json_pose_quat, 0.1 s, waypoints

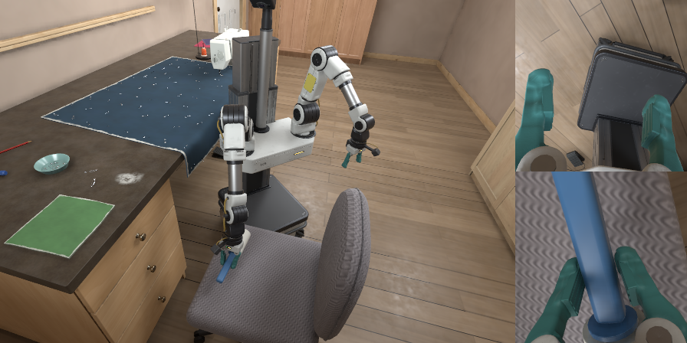R 467 -432 552, 21 -26 -94, -77 -64 0, 23. L 359 220 704, 0 0 -100, 0 -100 0, 72. Camera 993 -661 1410, -67 42 -62, 50 87 4
{"right": {"position": [0.467, -0.432, 0.552], "rotation": [0.075, 0.892, -0.419, 0.155], "gripper": 0.023}, "left": {"position": [0.359, 0.220, 0.704], "rotation": [0.001, -1.000, 0.000, 0.001], "gripper": 0.072}}

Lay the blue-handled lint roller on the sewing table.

{"right": {"position": [0.458, -0.438, 0.572], "rotation": [0.075, 0.891, -0.421, 0.156], "gripper": 0.000}, "left": {"rotation": [0.000, -1.000, 0.000, 0.000]}}
